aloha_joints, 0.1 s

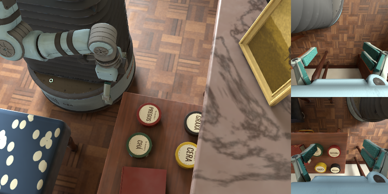R joints 0 25 107 26 -105 7, 303 -318 626, 0 0 -100, 0 100 0, 120. L joints -6 0 119 0 -113 0, 266 212 626, 0 0 -100, 0 100 0, 120. Torso joints 214. Camera 511 -711 1470, -12 39 -91, 98 21 -3
[-0.109, 0.000, 2.080, 0.000, -1.973, 0.000, 1.00, -0.004, 0.441, 1.869, 0.459, -1.837, 0.130, 1.00, 0.214]

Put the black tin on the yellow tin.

[-0.105, 0.000, 2.097, 0.000, -1.992, 0.000, 1.00, -0.002, 0.448, 1.885, 0.467, -1.852, 0.139, 1.00, 0.190]
